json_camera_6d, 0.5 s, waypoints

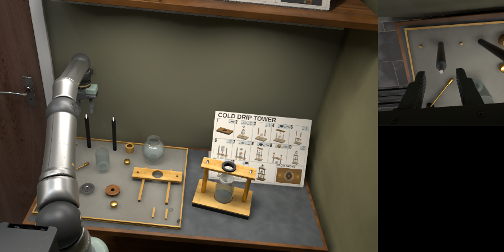R -449 -70 1590, -8 81 59, 100 9 1, 42. Base. Camera 1910, 8 -81 -59
{"arm": {"position": [-0.449, -0.070, 1.590], "rotation": [0.040, -0.584, 0.811, 0.996, 0.088, 0.014], "gripper": 0.042}, "base": [0.000, 0.000, 0.000]}

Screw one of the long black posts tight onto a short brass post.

{"arm": {"position": [-0.454, -0.016, 1.633], "rotation": [0.040, -0.585, 0.810, 0.996, 0.088, 0.015], "gripper": 0.035}, "base": [0.000, 0.000, 0.000]}
